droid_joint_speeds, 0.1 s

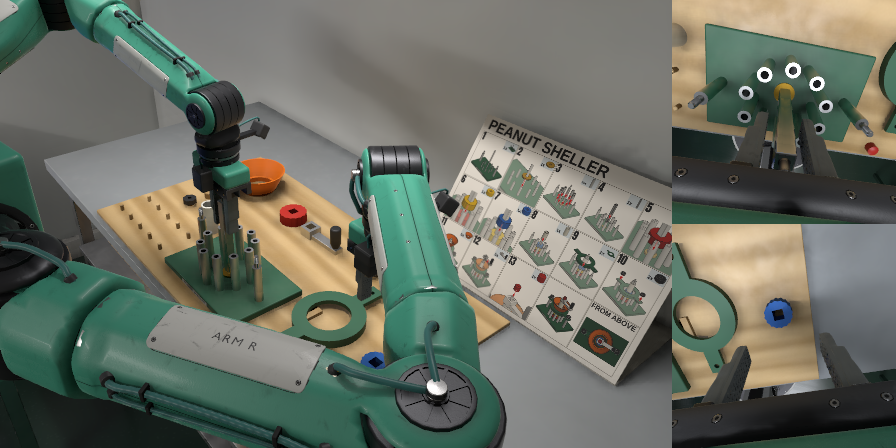R joints 89 73 -85 118 -88 94 -125, 483 -382 150, 0 0 -100, -17 -98 0, 70. L joints 111 12 -111 105 107 -70 76, 489 -33 136, 0 0 -100, -17 -99 0, 32. Torso joints 626. Camera -71 -777 723, 63 55 -54, 66 -75 1

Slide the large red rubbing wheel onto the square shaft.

[0.00, 0.00, 0.00, 0.00, 0.00, 0.00, 0.00, 0.36, 0.00, 0.00, 0.00, 0.00, 0.00, 0.00, 0.00, 0.71, 0.000]
